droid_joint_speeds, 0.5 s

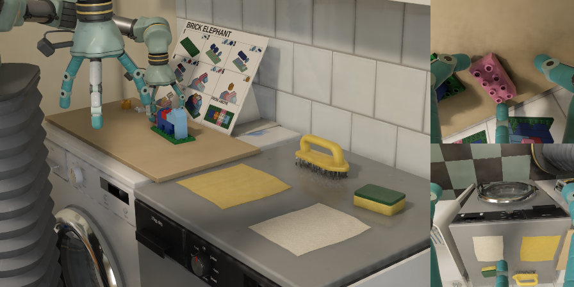R joints -22 126 26 111 -87 92 96, 401 -376 318, 0 0 -100, 0 100 0, 142, tips 0 -82 147, 71 41 147, -71 41 147. L joints 64 68 -77 87 -127 94 110, 461 486 40, 0 0 -100, -49 87 0, 84, tips 0 50 147, 43 -25 147, -43 -25 147. Torso joints 429. Base. Camera 554 -1562 664, 3 94 -34, 100 -4 -3

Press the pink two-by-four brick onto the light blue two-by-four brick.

[0.00, 0.00, 0.00, 0.00, 0.00, 0.00, 0.00, 0.00, 0.000, 0.000, 0.000, 0.000, 0.000, 0.000, 0.000, 0.000, 0.000, 0.00, 0.00, 0.00, 0.00, 0.00, 0.00, 0.00, 0.56, 0.000, -0.023, 0.001, -0.019, 0.011, 0.000, 0.021, 0.013, 0.000, 0.000, 0.000, 0.000, 0.000]
